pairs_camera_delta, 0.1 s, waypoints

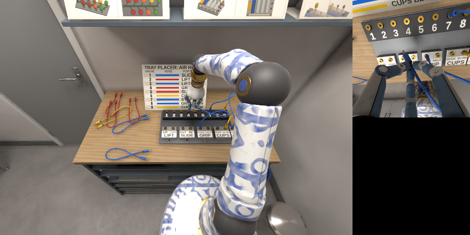R 89 -57 764, -4 63 78, 79 50 -35, 6, tips 0 -11 145, 10 6 148, -10 4 148. Base. Head 0 50. Camera 734, 0 -64 -77

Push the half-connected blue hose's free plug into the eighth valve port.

position x=+14 y=-18 z=+13 rotation rx=+0.5 ry=+6.8 rz=+7.3 grip=-6 thumb thumb_x=+0 thumb_y=-1 thumb_z=-1 index index_x=-3 index_y=-2 index_z=-2 middle middle_x=+3 middle_y=+0 middle_z=-1 | base forward=+0 left=+0 turn_left=+0.0 | head pan=-0.2 tilt=-0.1
